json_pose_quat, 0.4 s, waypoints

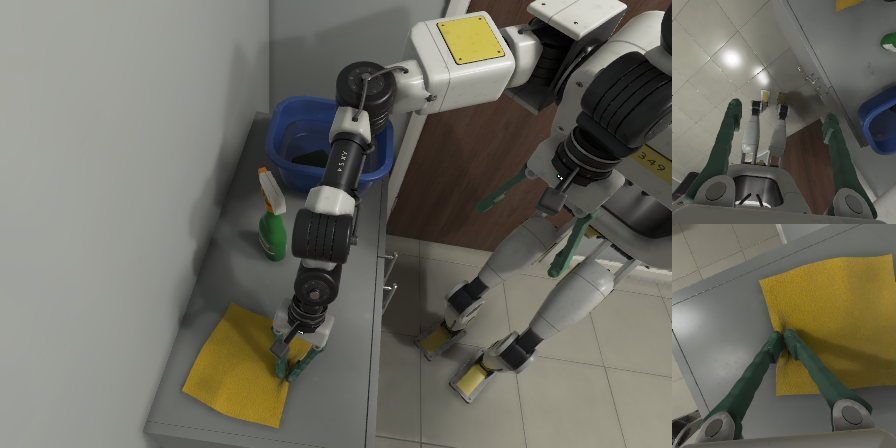R 760 -177 19, 33 17 -93, 54 -84 3, 4. L 429 -56 373, 0 0 -100, 0 -100 0, 124. Camera 925 15 861, -45 -40 -80, -78 62 12
{"right": {"position": [0.760, -0.177, 0.019], "rotation": [0.037, -0.941, -0.277, -0.189], "gripper": 0.004}, "left": {"position": [0.429, -0.056, 0.373], "rotation": [0.000, 1.000, 0.000, 0.000], "gripper": 0.124}}

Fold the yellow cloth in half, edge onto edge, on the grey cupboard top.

{"right": {"position": [0.770, -0.192, 0.031], "rotation": [0.187, -0.941, -0.245, -0.144], "gripper": 0.005}, "left": {"position": [0.430, -0.057, 0.373]}}
